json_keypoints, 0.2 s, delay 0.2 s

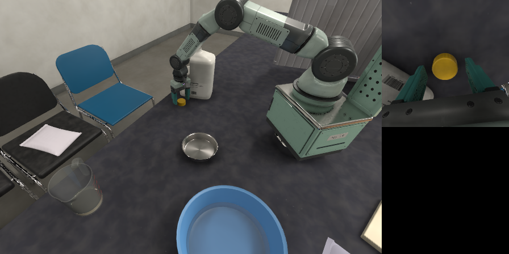R 439 -409 31, 0 0 -100, 93 38 0, 71. Camera 593 459 651, -17 -71 -69, -97 23 0
{"arm": {"points": [439.0, -409.5, 150.5, 396.8, -426.1, 30.4, 481.1, -391.9, 30.6]}}

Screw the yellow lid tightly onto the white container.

{"arm": {"points": [438.3, -410.2, 136.8, 396.3, -427.0, 16.7, 480.7, -392.8, 16.9]}}
